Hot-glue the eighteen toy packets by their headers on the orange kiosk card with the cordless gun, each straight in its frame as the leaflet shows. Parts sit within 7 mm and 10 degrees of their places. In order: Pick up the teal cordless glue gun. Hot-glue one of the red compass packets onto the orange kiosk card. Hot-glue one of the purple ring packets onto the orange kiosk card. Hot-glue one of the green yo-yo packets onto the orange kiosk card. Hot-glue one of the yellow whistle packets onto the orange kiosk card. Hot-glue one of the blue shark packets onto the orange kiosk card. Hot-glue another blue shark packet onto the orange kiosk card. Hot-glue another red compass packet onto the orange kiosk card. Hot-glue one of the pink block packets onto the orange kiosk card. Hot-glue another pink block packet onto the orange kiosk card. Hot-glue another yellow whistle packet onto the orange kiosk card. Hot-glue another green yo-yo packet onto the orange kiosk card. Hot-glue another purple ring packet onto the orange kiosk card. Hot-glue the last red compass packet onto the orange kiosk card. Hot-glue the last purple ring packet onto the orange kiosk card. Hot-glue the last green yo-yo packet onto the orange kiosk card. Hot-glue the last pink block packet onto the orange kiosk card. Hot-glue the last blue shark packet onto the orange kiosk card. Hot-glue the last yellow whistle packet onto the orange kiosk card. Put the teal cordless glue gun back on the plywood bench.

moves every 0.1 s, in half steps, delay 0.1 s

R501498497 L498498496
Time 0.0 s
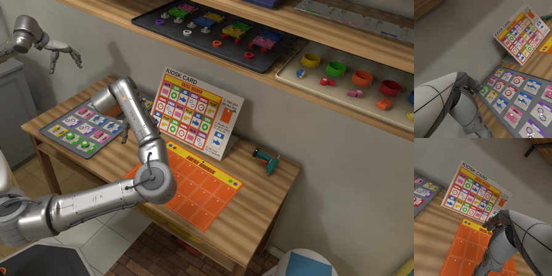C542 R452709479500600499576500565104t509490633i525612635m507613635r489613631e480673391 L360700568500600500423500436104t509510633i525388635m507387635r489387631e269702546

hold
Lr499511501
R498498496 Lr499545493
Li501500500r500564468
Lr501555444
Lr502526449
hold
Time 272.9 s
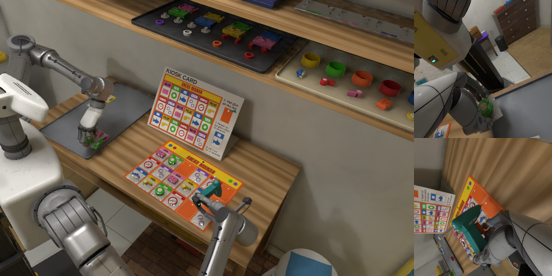C542 R516733425422499563527590535044t514523637i530603638m509563628r487563626e499721310 L398744502499600500530500595045t514480634i526419635m507419636r489453560e328671549

R518498410e467488456 L594498437499470498500t500486498
R517500409e466488459 L594500437499470498500t500486498
R515500410 L595502439498472496500t500486498
R515496414 L595502441498472496500t500486498
R513496428 L597500444500470496500t500486498e595514497
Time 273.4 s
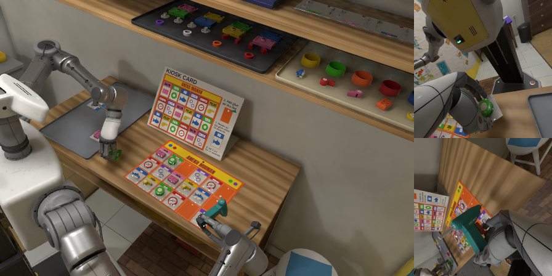C542 R520733403423499563527590535044t514523637i530603638m509563628r486563626e490717298 L422744486499600500505500600045t514480634i526419635m507419636r489453560e351676553

R509498446500498500500 L596498445501470497500t500486498e590504493
R505500470 L598498446500470496500t500486497e590502488
L598498446498472496500t500486497
R497496499 L600496450498472496500t500486498
L598500450499470498500t500486498
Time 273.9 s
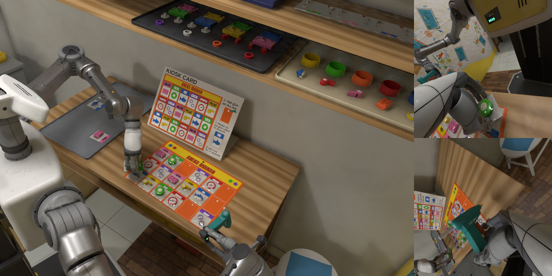C542 R523733393422498563527590535044t514523637i530603638m509563628r486563626e486715294 L447744472499600500480500598045t514480634i526419635m507419636r489453560e375678550

L600498450500470496500t500486498
L600496450500472496500t500486498e586500466
L600494450500472496500t500486498e587496459
L599494452501470497500t500486498
L599500457501470497500t500486498
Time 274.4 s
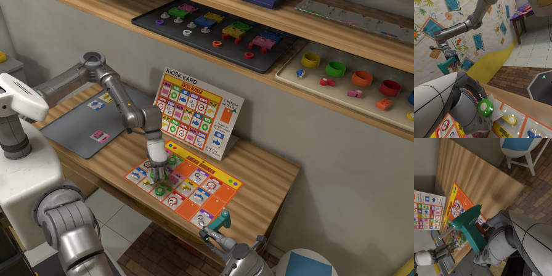C542 R522733393422498563527590535044t514523637i530603638m509563628r486563626e486715294 L473744459499600500456500590045t514480634i526419635m507419636r489453560e398678542

L604500461500472496500t500486498
L605502463500472496500t500486498
L605500463500470496500t500486497m500507498e576510437
L605498465501470497500t500486497e570506435
L606496467501472497500t500486497e568502430
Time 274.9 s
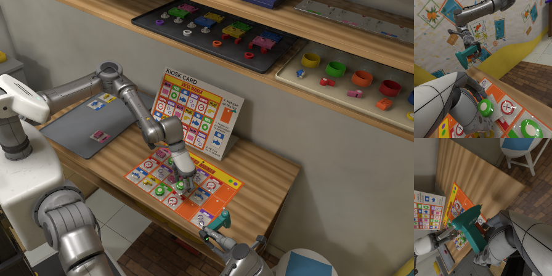C542 R522733393422499563527590535044t514523637i530603638m509563628r486563626e486715294 L500745448499600499435500576045t514480634i526419635m507419636r489453560e417680528

L606496467500472496500t500486498
L606506467502472495500t500486498
L596526472502476495500t500486498
L577548479501480497500t500486498
L544558489501488497500t500486498
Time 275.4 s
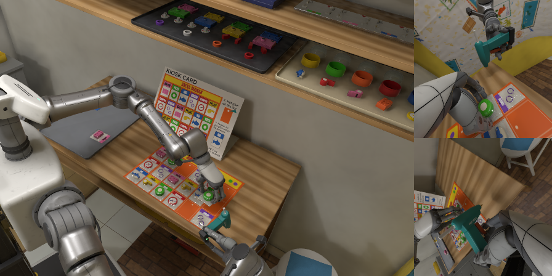C542 R523733393422498563527590535044t514523637i530603638m509563628r486563626e486715294 L526748440499600499420499560045t514480634i526419635m507419635r489453560e434683508

L517552498t500486498
L500532504t500486498
Lt500485498
Lt500485498
L497498499t500486497
